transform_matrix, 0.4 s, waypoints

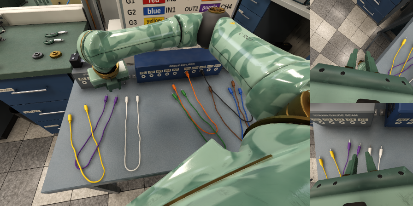R 513 -115 105, 33 -8 -94, -21 -98 1, 23. L 466 317 152, 33 1 -94, 1 -100 0, 23. Base. Head -35 53. Camera 140 -42 472, 49 -34 -80, -57 -82 0
right matrix: 0.920 -0.205 0.333 0.513 -0.189 -0.979 -0.080 -0.115 0.342 0.011 -0.940 0.105; gripper: 0.023
left matrix: 0.942 0.006 0.335 0.466 0.004 -1.000 0.006 0.317 0.335 -0.005 -0.942 0.152; gripper: 0.023
base: 0.000 0.000 0.000
head: -0.604 0.929

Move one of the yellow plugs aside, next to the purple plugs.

right matrix: 0.933 -0.116 0.341 0.551 -0.109 -0.993 -0.041 0.017 0.343 0.001 -0.939 0.078
left matrix: 0.942 0.006 0.335 0.466 0.004 -1.000 0.005 0.317 0.335 -0.004 -0.942 0.152
